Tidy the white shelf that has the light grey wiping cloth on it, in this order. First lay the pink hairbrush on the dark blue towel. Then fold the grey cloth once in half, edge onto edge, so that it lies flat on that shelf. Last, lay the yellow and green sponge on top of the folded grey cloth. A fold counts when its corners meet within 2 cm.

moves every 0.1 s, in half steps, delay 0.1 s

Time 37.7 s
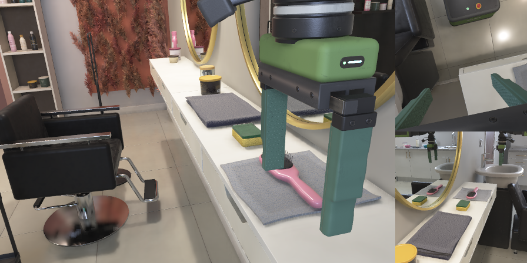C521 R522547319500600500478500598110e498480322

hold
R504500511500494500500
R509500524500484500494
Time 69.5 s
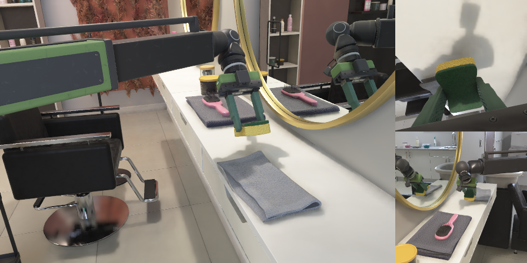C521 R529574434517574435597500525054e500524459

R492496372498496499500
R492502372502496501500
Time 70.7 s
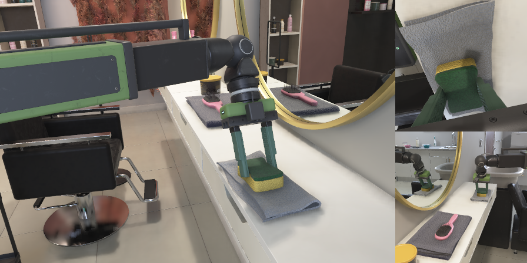C521 R527585398512591459596500529054e498525412

hold
R499500502500500500531
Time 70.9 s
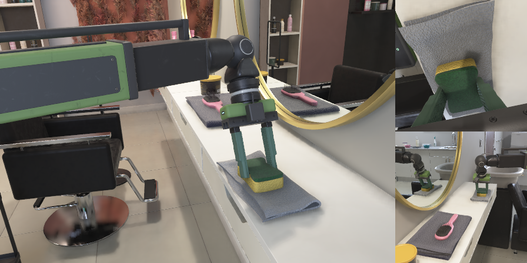C521 R527585398512591459596500529054e498525412

hold
hold
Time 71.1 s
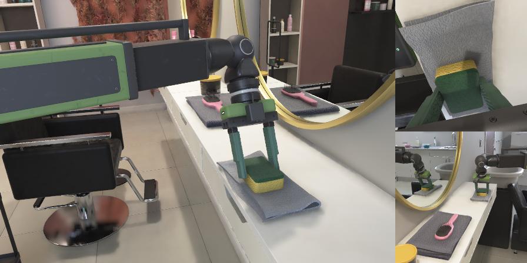C521 R527585398512591460596500529078e498525412

hold
R500498500
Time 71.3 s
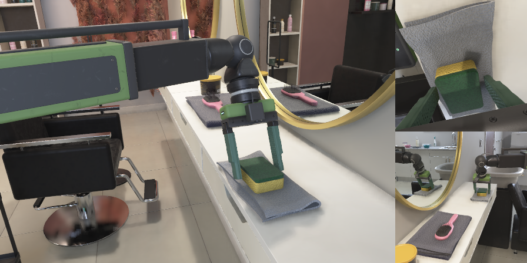C521 R527585398512591460596500529085e498525412

R500490504492500498500
R498480508484500497500
R495466520472500493500
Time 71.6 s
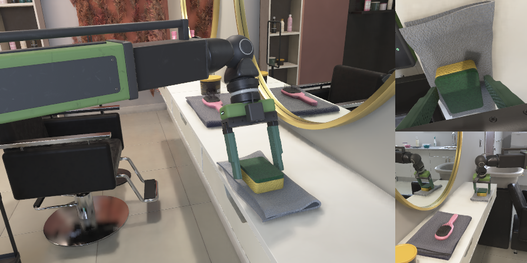C521 R527585398513590458596500529085e497525414

R490456531467500491500
R475448548463500489500
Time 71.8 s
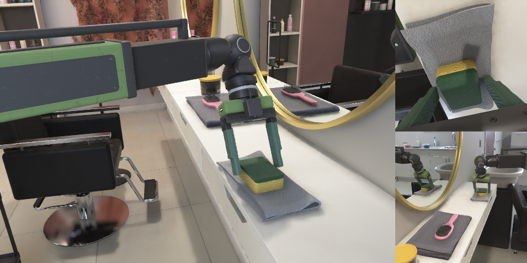C521 R527582400514586451596500529085e496524421

R461444563461500488500
R449444575463500489500
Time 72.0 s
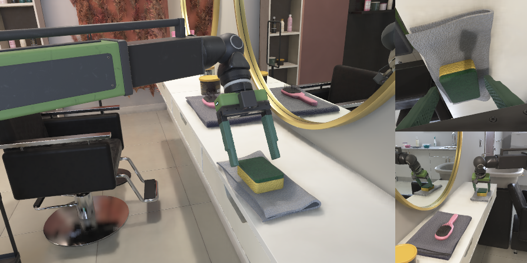C521 R525579403517581444596500529085e495524425

R443446579469500492500
R450458569477500493500
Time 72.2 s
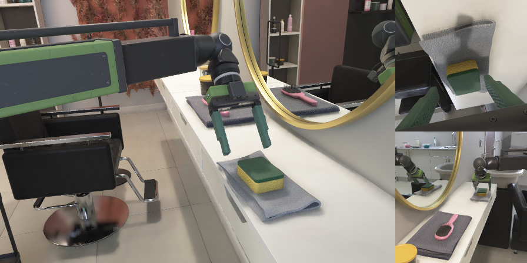C521 R520573411520572434596500529085e487525440

R460468552482500496500
R475482530
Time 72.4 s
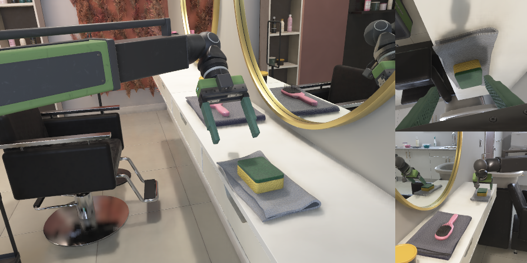C521 R515569417522567429596500529085e483524447

R489492515
hold
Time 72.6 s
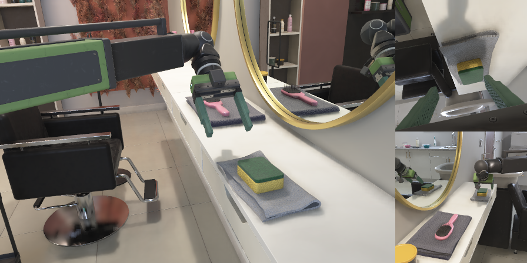C521 R513568419522564427596500529085e482525450

hold
hold
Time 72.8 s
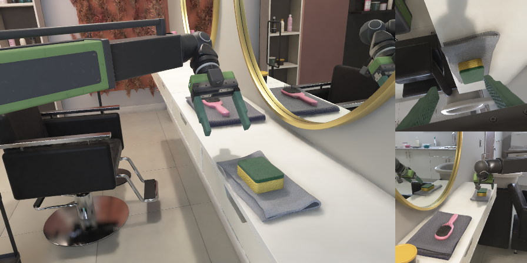C521 R513568419522564427596500529085e482525450

hold
hold
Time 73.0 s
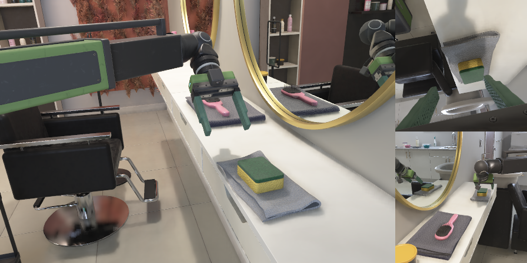C521 R513568419522564427596500529085e482525450

hold
hold
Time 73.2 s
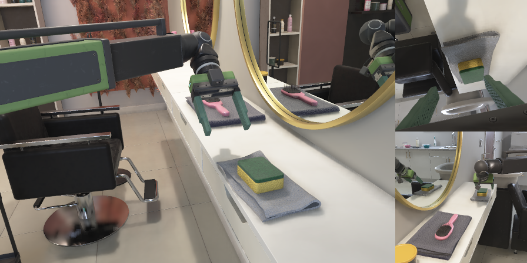C521 R513568419522564427596500529085e482525450

hold
hold
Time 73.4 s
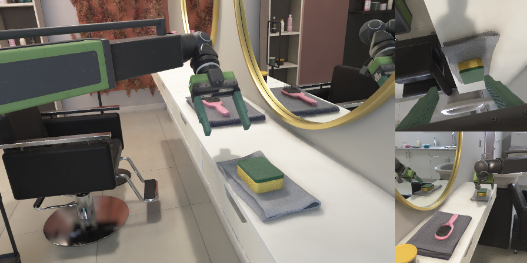C521 R513568419522564427596500529085e482525450

done
